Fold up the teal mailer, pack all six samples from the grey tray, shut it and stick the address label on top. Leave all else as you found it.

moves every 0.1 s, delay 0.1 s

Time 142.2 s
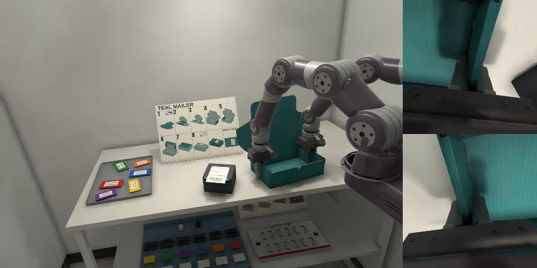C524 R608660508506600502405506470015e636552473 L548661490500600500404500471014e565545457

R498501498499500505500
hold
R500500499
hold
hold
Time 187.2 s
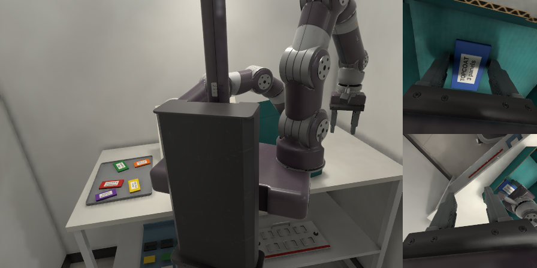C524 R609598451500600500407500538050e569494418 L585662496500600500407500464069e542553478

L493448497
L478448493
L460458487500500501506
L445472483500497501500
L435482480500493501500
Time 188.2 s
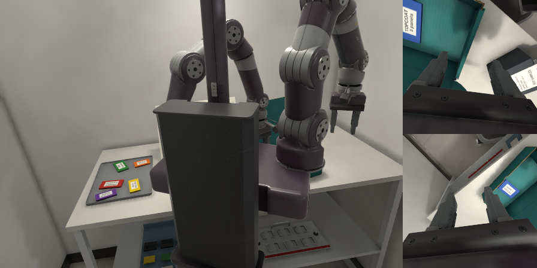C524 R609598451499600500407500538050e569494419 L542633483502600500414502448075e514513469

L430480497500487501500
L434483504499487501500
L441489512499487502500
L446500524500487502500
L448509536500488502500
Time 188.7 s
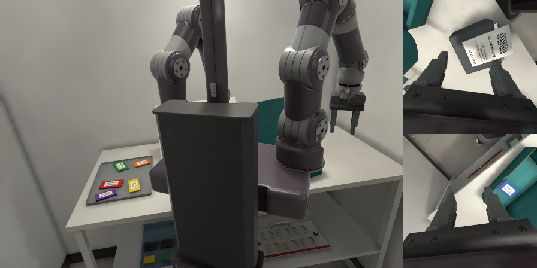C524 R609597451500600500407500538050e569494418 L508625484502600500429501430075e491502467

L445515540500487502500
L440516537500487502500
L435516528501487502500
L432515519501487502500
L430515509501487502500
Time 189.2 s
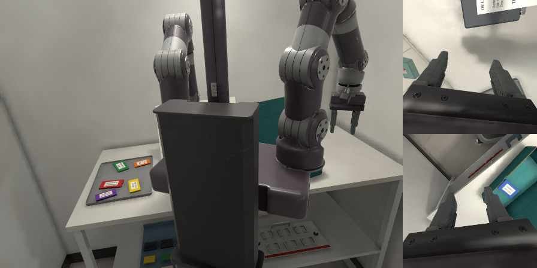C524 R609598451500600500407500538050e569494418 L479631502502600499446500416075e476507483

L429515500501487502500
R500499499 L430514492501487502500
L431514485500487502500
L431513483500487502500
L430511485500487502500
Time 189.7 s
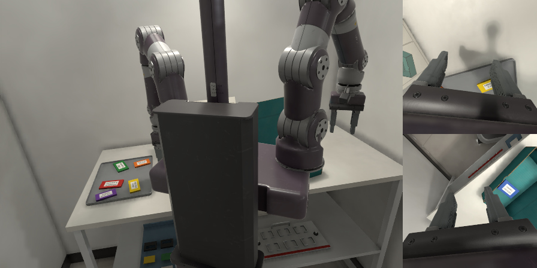C524 R609597451500600500407500538050e569494418 L443639502502600500467501405075e450514487

L428509490500487502500
L428508493499487502500
L427508495499487502500
L428508496499487502500
L438506496500488501500
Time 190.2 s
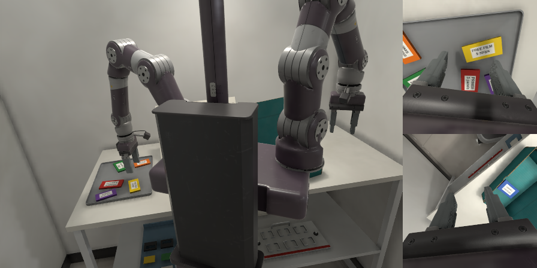C524 R608597451500600500407500538050e569494418 L406644497502600500490500400075e427523480

L452504497500491501500
L471502498500495502500
L489501499
hold
hold
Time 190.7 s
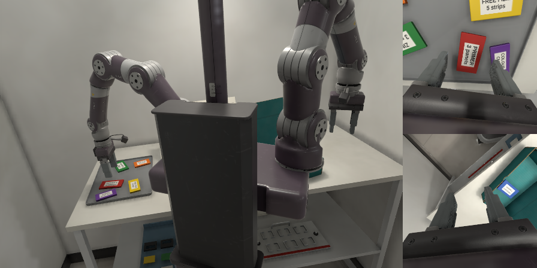C524 R608597451500600500407500538050e569494418 L385646496501600500503500400075e417530478

hold
hold
hold
hold
hold
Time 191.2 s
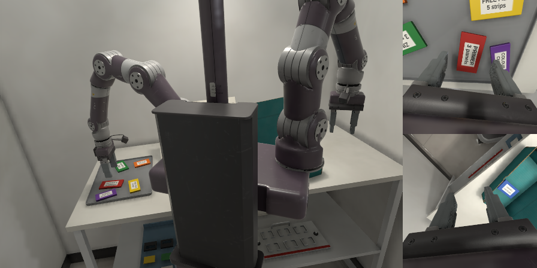C524 R608597451500600500407500538050e569494418 L385647496500600500503500400075e417530478

L497506499500500500503
L491514499500500500497
L485523500
L481527500
L486527499
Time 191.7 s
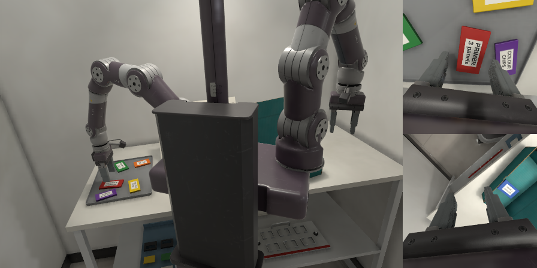C524 R608597451500600500407500538050e569494418 L380654497501600500503500400072e413536478

L493522499
L498516499
L501510499
L501504500
L501501500
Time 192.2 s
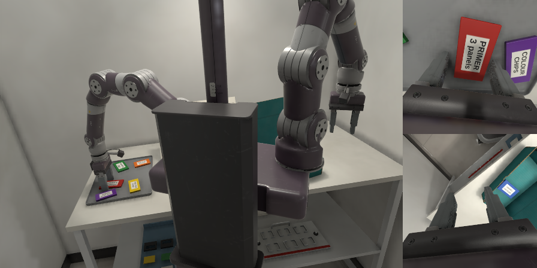C524 R608597451500600500407500538050e569494418 L377663496500600500503500400072e408546479

hold
L501500499500500500460
L501500499500500500460
L501499500500500500460
L501500500500500500490
L501498500500500500490
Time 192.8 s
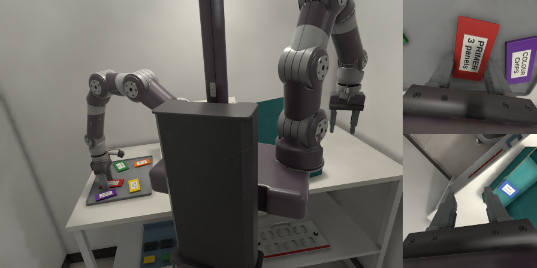C524 R608597451500600500407500538050e569494418 L377663496500600500503500400054e408546479

L501489499500500500490
L500478499
L500472500
L501473500
L501483499
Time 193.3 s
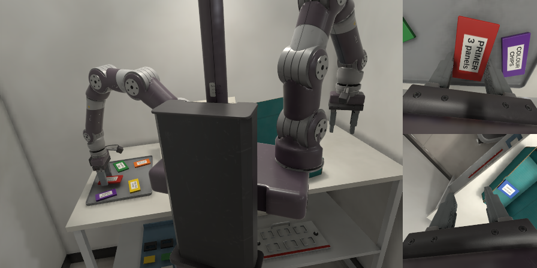C524 R608597451500600500407500538050e569494418 L377656496500600501503501400054e410540478

L501493500
hold
hold
L515497500500503500500
L532495501500507500500
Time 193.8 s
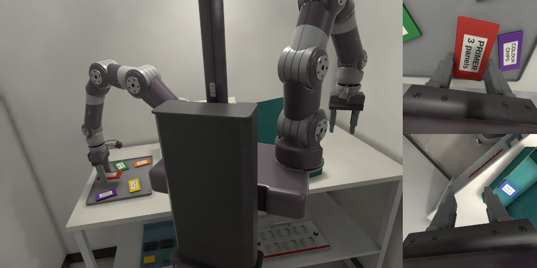C524 R608597451500600500407500538050e569494418 L377652497500600500503500400054e412537478

L551492502500512500500
L565490503500515500500
L572490503500517499500
L572491503499518499500
L571491503499518499500
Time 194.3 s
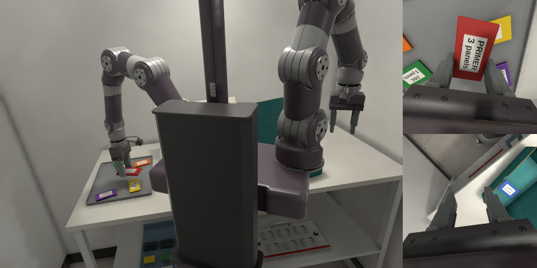C524 R609597451500600500407500538050e569494418 L404649498499600500482500402054e425527482

L571490505500517499500
L569488512500517498500
L567486518500517498500
L567484520500518499500
L567483518500518499500
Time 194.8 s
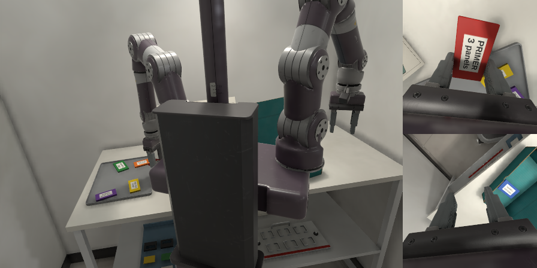C524 R609597451500600500407500538050e569494418 L440643503499600500452499412054e448518490

L568483511500517499500
L569483503500517498500
L569482495500518498500
L568482488500518498500
L566482479499517498500
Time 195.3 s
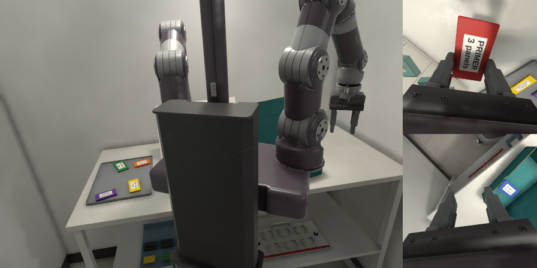C524 R609597451500600500407500538050e569494418 L476635507498600500427499431054e475511488

L563482471499517498500
L559482463499517498500
L555483459499517498500
L553492463499513498500
L555503472498509499500
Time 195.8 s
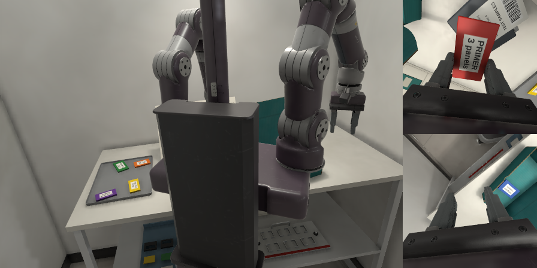C524 R609597451500600500407500538050e569494418 L508626492499600501410499457054e492504471

L560514487
L564521500
L566522513
L565520520500500498500
L561521523
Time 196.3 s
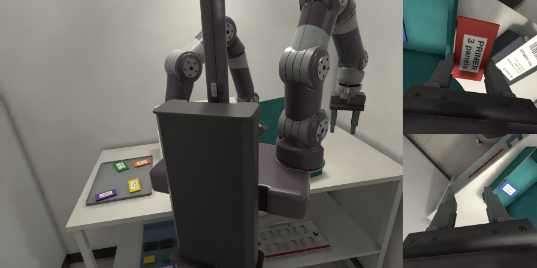C524 R609597451500600500407500538050e569494418 L539633486498600500407498464054e513513471

L554525521
L538536515
L522545509
L509547503
L502542501
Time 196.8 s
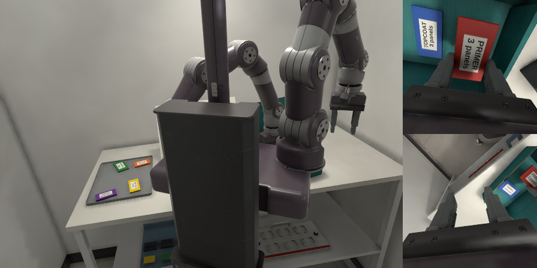C524 R609598451500600500407500538050e569494418 L562650495499600499407498464054e530533478

L499529500
L499516500
L500506500
hold
hold
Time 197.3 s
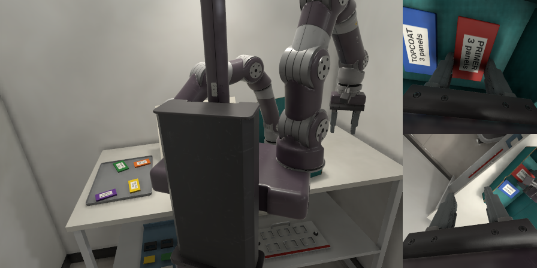C524 R609597451500600500407500538050e569494418 L563663495500600500407500464054e534544480

hold
hold
L498499499
L497499499
hold
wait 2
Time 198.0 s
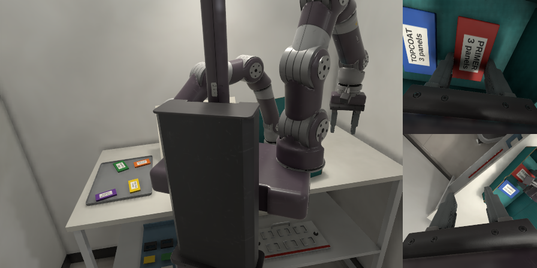C524 R609597451500600500407500538050e569494418 L563663495500600500407500464054e534544481

L499499499500500500515
hold
hold
hold
L498492500
L498480500
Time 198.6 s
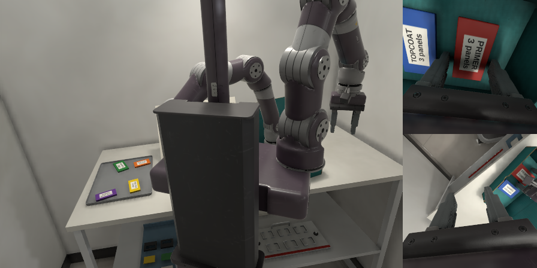C524 R609597451500600500407500538050e569494418 L563663495500600500407500464069e534544480

L497464499
L494449497
L483446492
L465454483
L450466475500500500503
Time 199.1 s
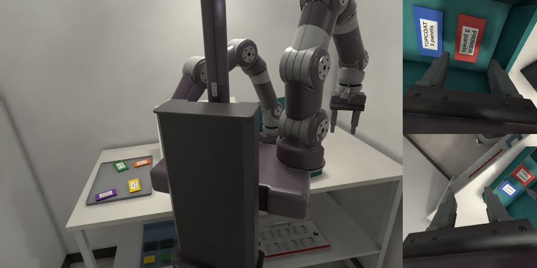C524 R609597451500600500407500538050e569494418 L560644494500600500407501464069e527528477

L441476470
L436480475499500501503
L433481486
L432480497
L432480503
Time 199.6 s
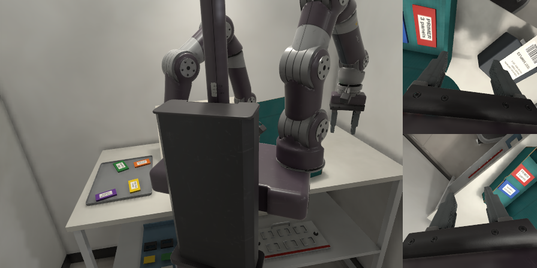C524 R609597451499600500407500538050e569494418 L531630482502600500407502464075e506509468

L438484515500499502500
L449492532500498502500
L455500544500497502500
L454507548500497502500
L447512543500497502500
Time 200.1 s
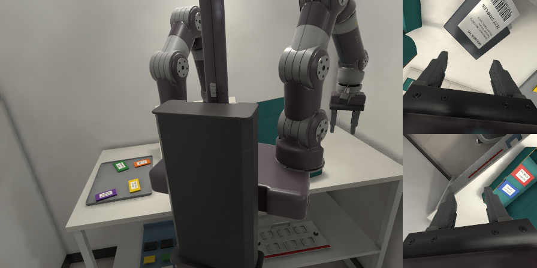C524 R609597451500600500407500538050e569494418 L501624494502600500407501462075e487503472

L439516532501497502500
L433517522501497502500
L430516517501497502500
L429514515501497502500
L429512516501497502500
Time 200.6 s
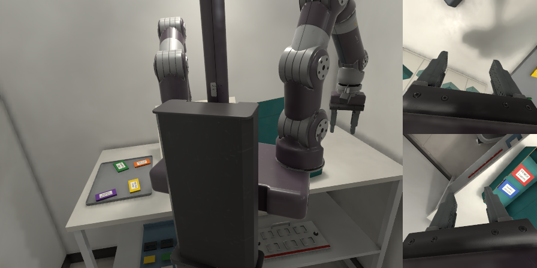C524 R609597451500600500407500538050e569494418 L470632511502600499409501457075e470510487

L429511516501497502500
L429511516500497502500
L428511516500497502500
L428511517500497502500
L429511517501497502500
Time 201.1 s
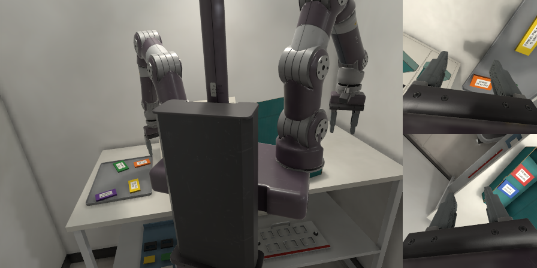C524 R609597451500600500407500538050e569494418 L434638520502600499412501453075e447519493

L429511516501497502500
L429511516500497502500
L429511516500497501500
L436510514
L450508511501498502500
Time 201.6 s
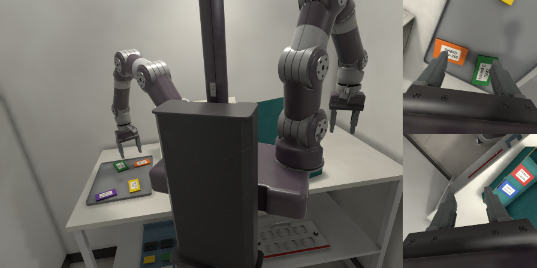C524 R608597451500600500407500538050e569494418 L397644529502600499415501448075e426534496

L468504506
L486501502
hold
hold
hold
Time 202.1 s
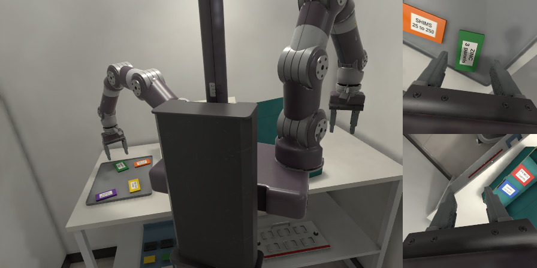C524 R609597451500600500407500538050e569494418 L382646532500600500415500447075e419543496

hold
hold
L501499500
L502499500
hold
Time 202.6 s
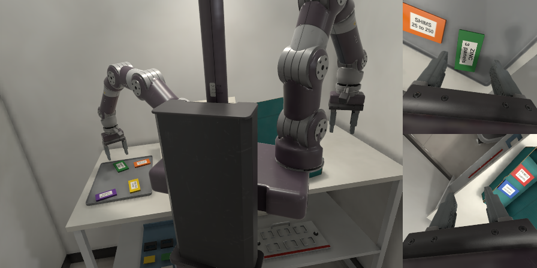C524 R608597451500600500407500538050e569494418 L382646532500600500415500447075e419543496

L501499499
hold
L500500499500500500503
L500506501
L499513504500500500497
L498523506
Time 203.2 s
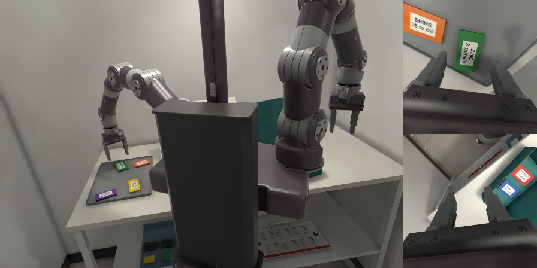C524 R608597451500600500407500538050e569494418 L382648533500600500415500447078e419544497

L497529507
L498527505
L499521503
L501514501
L501509499
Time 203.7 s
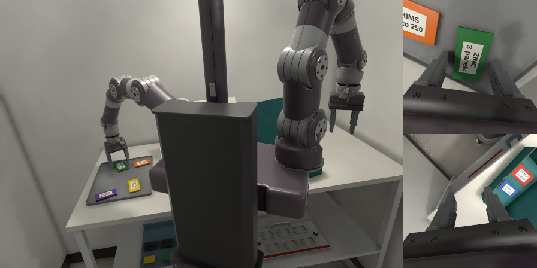C524 R608597451500600500407500538050e569494418 L381661536500600500415500447074e417556500

L501504499
hold
hold
L500500500500501500460
L500500500500501500460
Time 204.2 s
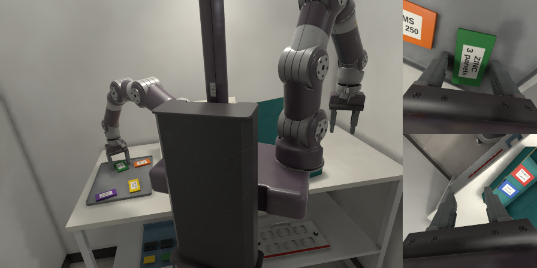C524 R608597451500600500407500538050e569494418 L381663536500600500415500447074e417558500

L501500499500500500460
L501500499500500500490
L501498499500500499490
L501489499500500500490
L501478499
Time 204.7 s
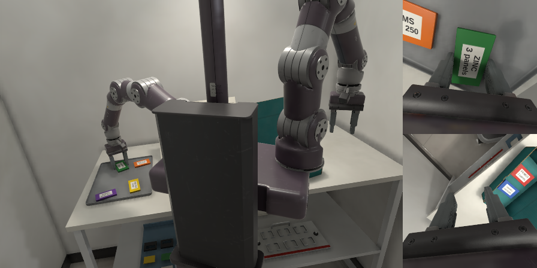C524 R608597451500600500407500538050e569494418 L381663536501600500415500447054e417559500

L501472499500500500500
L501473499
L500482499
hold
hold
